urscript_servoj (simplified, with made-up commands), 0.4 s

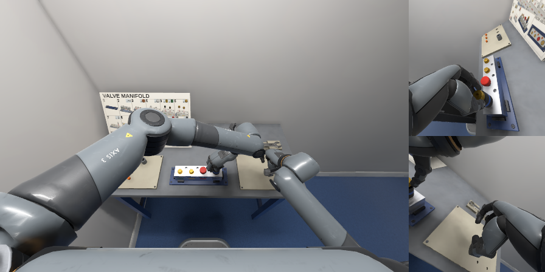R joints -19 39 -18 129 10 -63 34, 434 -270 147, -1 0 -100, 100 1 -1, 16, tips 17 24 107, 26 69 109, 6 44 75, -13 40 66. L joints 79 1 -98 67 95 -100 -164, 450 -56 124, 0 0 -100, 40 -91 0, 23, tips 17 -27 123, 25 -66 124, 6 -67 125, -14 -43 57. Torso joints 867. Base. Head 0 52. Camera 127 0 751, 62 0 -78, 0 -100 0
right: servoj([-0.3354, 0.6846, -0.3139, 2.2502, 0.1722, -1.1021, 0.5909])
right: rq_move(214)
right: set_thumb([0.017, 0.024, 0.107])
right: set_index([0.026, 0.069, 0.109])
right: set_middle([0.006, 0.044, 0.075])
right: set_ring([-0.013, 0.040, 0.066])
left: servoj([1.3847, 0.0227, -1.7085, 1.1739, 1.6566, -1.7458, -2.8584])
left: rq_move(195)
left: set_thumb([0.017, -0.027, 0.123])
left: set_index([0.025, -0.066, 0.124])
left: set_middle([0.006, -0.067, 0.125])
left: set_ring([-0.014, -0.043, 0.057])
set_torso([0.867])
set_base([0.000, 0.000, 0.0000])
set_head([0.0002, 0.9000])

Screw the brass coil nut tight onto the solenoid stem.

right: servoj([-0.3322, 0.6826, -0.3173, 2.2443, 0.1699, -1.1002, 0.5912])
right: rq_move(212)
right: set_thumb([0.017, 0.024, 0.108])
right: set_middle([0.006, 0.044, 0.074])
left: servoj([1.3454, 0.0271, -1.6352, 1.0764, 1.7410, -1.7481, -2.6819])
left: rq_move(166)
left: set_thumb([0.017, -0.021, 0.123])
left: set_index([0.025, -0.072, 0.124])
left: set_middle([0.006, -0.072, 0.125])
left: set_ring([-0.014, -0.043, 0.060])
set_torso([0.868])
set_base([0.000, 0.000, -0.0002])
set_head([0.0018, 0.8995])
